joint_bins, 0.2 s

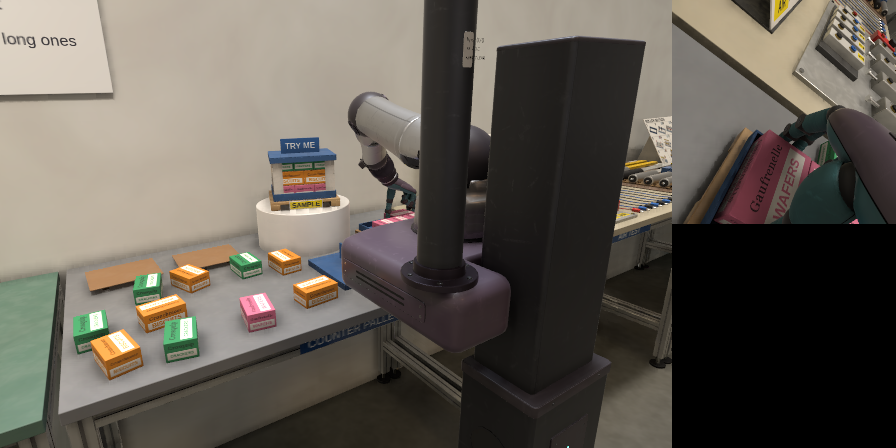R joints 12 80 -36 42 -2 47 75, 675 -393 891, 3 -4 -100, 1 -100 4, 83, tips 15 -5 125, 24 94 127, 6 93 126, -10 43 56, -22 41 51. Torso joints 757. Base. Camera -392 490 1275, 82 -49 -29, -52 -86 -3

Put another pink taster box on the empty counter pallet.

128 128 128 130 128 127 128 182 128 128 128 128 128 128 128 128 128 128 128 128 128 128 128 128 128 128 128
